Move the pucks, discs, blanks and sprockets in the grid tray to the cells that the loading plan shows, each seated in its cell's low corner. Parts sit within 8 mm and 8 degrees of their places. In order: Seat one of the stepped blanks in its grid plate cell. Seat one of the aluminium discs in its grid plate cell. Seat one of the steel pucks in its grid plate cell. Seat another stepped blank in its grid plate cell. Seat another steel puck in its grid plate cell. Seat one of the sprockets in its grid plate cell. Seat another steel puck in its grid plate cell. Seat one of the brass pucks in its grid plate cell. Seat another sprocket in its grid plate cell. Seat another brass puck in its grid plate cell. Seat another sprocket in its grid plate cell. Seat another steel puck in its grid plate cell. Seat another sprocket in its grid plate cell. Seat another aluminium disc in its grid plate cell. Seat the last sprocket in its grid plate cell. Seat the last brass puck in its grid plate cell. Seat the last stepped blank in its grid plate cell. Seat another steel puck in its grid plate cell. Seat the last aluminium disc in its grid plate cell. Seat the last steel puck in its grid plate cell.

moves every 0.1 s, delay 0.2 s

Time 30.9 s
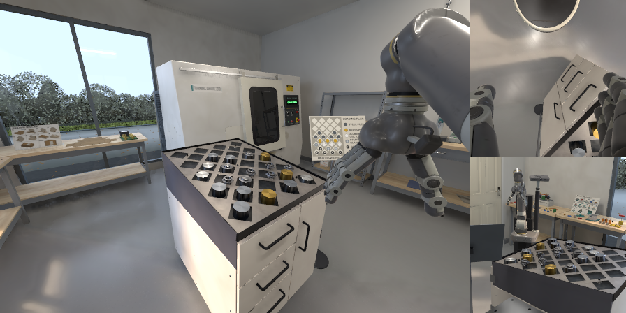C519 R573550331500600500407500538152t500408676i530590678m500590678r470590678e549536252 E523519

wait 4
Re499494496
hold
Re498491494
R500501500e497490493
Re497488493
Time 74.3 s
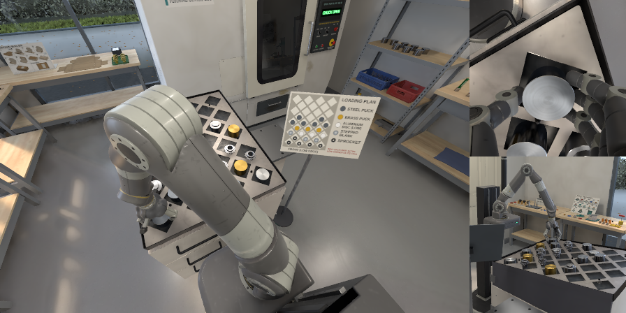C548 R415689329495599511400494505068t500455676i530535678m500546678r470535678e471539297 E473548

R501465502
R501461512
R501466526
R502475542
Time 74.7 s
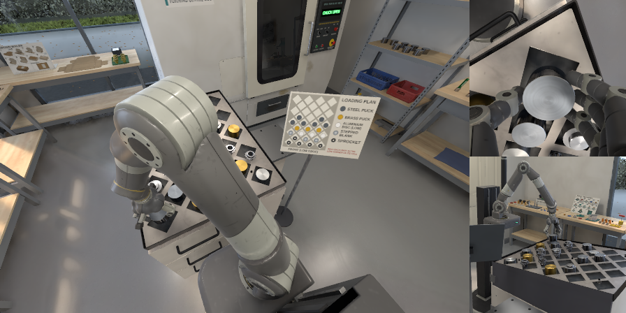C548 R415676332495599511400494505068t500455676i530535678m500547679r470536678e479534295 E473548

R502484552
R501487556
R502489555e494510521
R502489554
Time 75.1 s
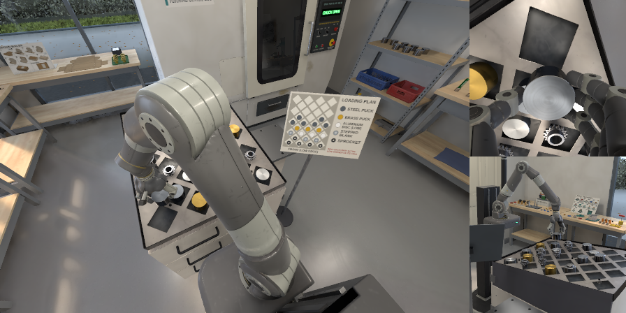C548 R415670353495599510400494505068t500455676i530535678m500547679r470536678e480536303 E473548

R502489554
R502488554
R503488554
R502488554
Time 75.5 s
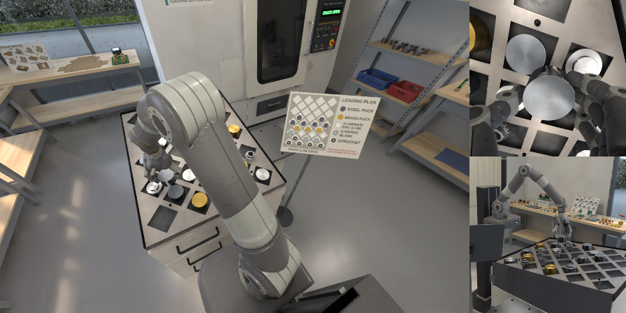C548 R416668374495599510400495505068t500455676i530535678m500547679r470536678e478540311 E473548

R502488554
R502488554
R502488554
R501487554
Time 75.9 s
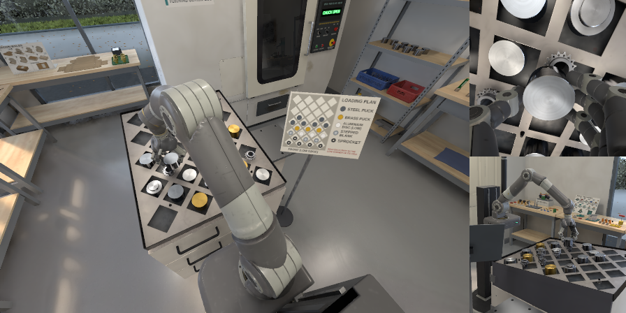C548 R416665401495599510400495505068t500455676i530535678m500547679r470536678e476551326 E473548

R501488553
R501495542
R500504529
R499512515
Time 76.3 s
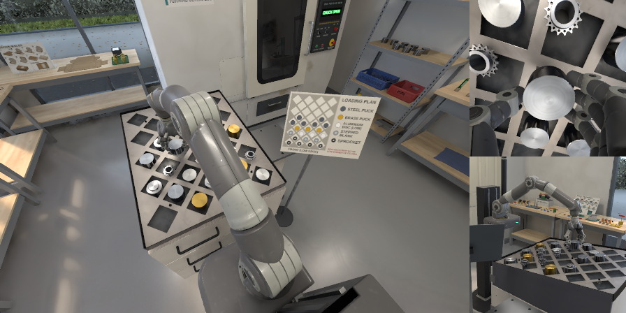C548 R417664423495599509400495505068t500455676i530535678m500547679r470536678e474565339 E473548

R498517506
R498517501
R499514500
R501508497
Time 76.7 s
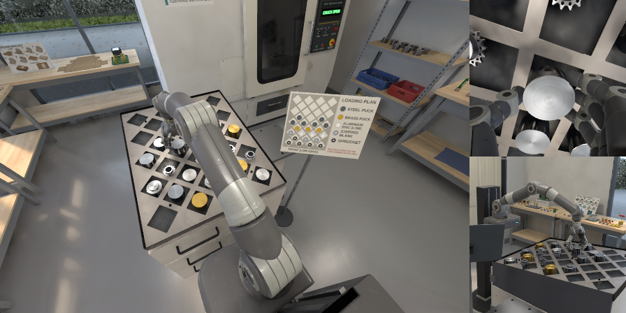C548 R416674428495599510400495506068t500455676i530535678m500547679r470536678e472572343 E473548

R503504494
R503500494
R502498496
hold
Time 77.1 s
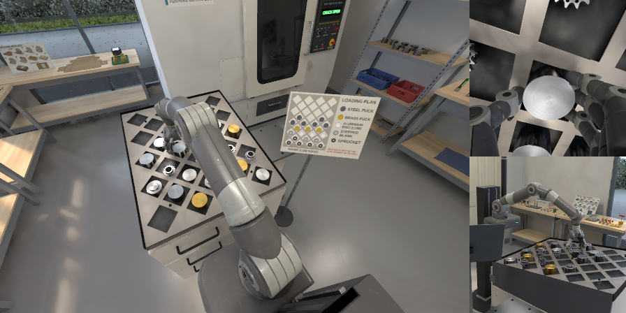C548 R417679427495599510400494506068t500455676i530535678m500547679r470536678e472573344 E473548

hold
R501501499t500523495i500491498m500483498r500490498
R501500499t500508499i500497500m500494500r500497500
Rt500499500i500501500m500501500r500501500
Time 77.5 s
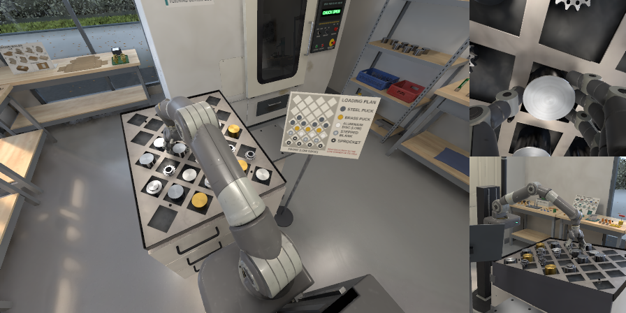C548 R417679427494599511400493505069t500455676i530535678m500547679r470536678e472572344 E473548

R501497498t500498500i500502500m500502500r500502500
R502487497t500497500i500503500m500503500r500503500
R504477495t500496500i500504500m500504500r500504500
R514477491t500488500i500519500m500511500r500517500
